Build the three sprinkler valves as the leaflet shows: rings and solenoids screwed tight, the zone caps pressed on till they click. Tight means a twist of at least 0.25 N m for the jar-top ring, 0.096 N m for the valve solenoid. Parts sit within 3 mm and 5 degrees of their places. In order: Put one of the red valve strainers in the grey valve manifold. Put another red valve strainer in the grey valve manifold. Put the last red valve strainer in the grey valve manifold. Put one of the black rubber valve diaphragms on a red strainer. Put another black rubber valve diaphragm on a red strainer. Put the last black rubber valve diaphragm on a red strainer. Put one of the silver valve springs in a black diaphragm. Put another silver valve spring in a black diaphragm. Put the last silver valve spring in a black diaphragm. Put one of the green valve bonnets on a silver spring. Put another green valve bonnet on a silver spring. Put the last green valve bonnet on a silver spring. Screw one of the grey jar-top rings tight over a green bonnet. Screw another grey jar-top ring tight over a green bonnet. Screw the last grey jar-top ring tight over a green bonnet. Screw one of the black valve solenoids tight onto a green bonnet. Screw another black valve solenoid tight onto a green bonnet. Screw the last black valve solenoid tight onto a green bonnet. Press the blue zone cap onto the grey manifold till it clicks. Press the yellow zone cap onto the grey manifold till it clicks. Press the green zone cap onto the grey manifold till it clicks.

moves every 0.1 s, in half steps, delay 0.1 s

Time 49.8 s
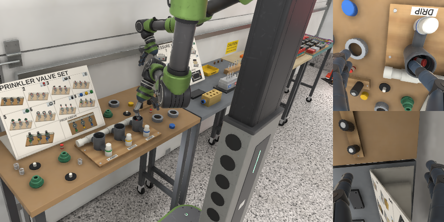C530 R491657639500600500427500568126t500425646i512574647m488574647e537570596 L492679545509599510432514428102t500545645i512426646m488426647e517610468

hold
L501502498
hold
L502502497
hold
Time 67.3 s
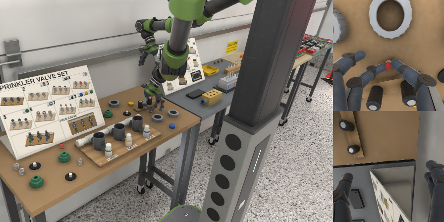C530 R491657639500600500427500568126t500425646i512574647m488574647e537571595 L499693581505600502409505458026t500513646i512451647m488489647e516598509

L499480497
L499480497
L499482497
L499484497
hold
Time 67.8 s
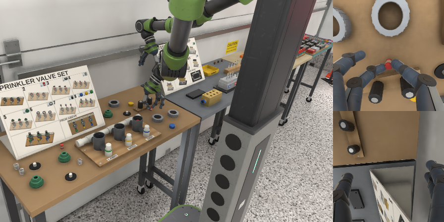C530 R491657639500600500427500568126t500425646i512574647m488574647e537571595 L499689581505600502409505458026t500513646i512451647m488489647e516599507

hold
hold
hold
L501486498
L500472496
L496452491
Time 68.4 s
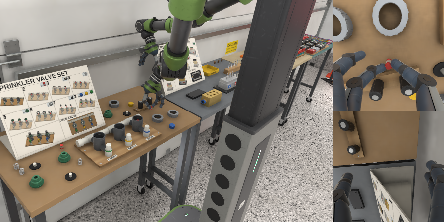C530 R491657639500600500427500568126t500425646i512574647m488574647e537571595 L499688581505600502409505458026t500513646i512451647m488489647e516599507

L493440484
L489434471501498498500
L486434455502498497500
L483438442503498495500
L477444431
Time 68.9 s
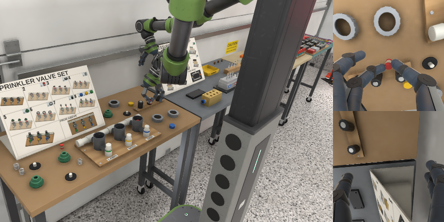C530 R491657639500600499427500568126t500425646i512574647m488574647e537571596 L497675577506600503410507457026t500513646i512451647m488489647e516604495

L472458424504498498500
L466470418503494499500
L463482416501492498500
L461490415500490500500
L461494415498490499500
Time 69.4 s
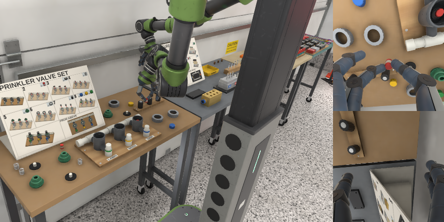C530 R491657639500600500427500568126t500425646i512574647m488574647e537571596 L491668563508600505411509455026t500513646i512451647m488489647e516608482

L459496414500490500500
L458498416500492500500
L458500416499492502500
L459500419499490502500
L461500420499490502500
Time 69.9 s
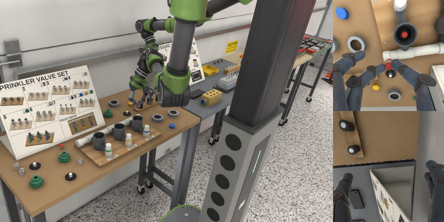C530 R491657639500600500427500568126t500425646i512574647m488574647e537570596 L482668545508600506414510449026t500513646i512451647m488489647e517610466

L461500420500490500500
L462500418500490500500
L462500418500490500500
L462500418499490502500
L463502424499492502500
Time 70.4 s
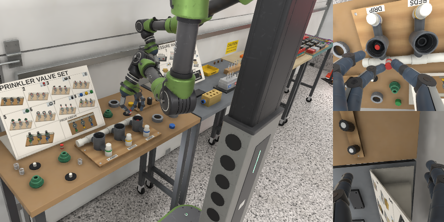C530 R491657639500600500427500568126t500425646i512574647m488574647e537570596 L474668530508600506418510444026t500513646i512451647m488489647e521610457

L468506431499492502500
L474512441
L477516452
L482518462
L488516472
